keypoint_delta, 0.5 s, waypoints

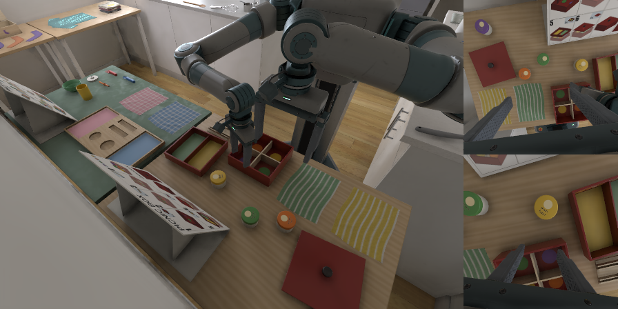R 17 625 545, 0 100 1, -50 -1 86, 72. L 117 407 393, 0 100 0, -80 0 61, 128. Base. Camera 722, -2 75 67, 100 3 0

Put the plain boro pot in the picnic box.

R420511452467501476530500523 L500500500501500500501500500 B500500500
